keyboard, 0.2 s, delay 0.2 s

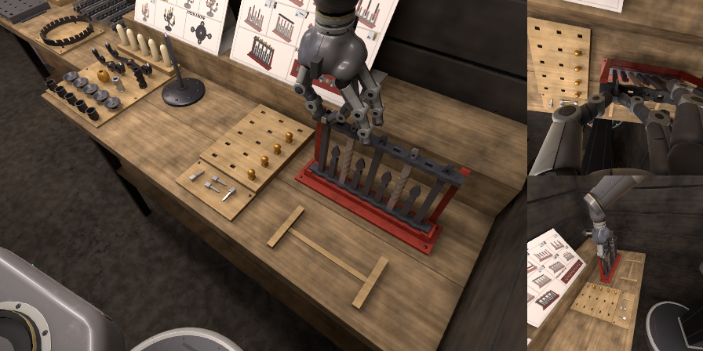R 98 439 497, 3 100 1, 84 -2 -54, 8, tips 0 -17 175, 30 94 176, 0 14 178, -30 94 176. Base. Camera 668, -5 79 62, 100 6 0

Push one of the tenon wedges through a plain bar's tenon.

> a1 r2 s1 z6 thumb 0 -2 0 middle 0 3 0
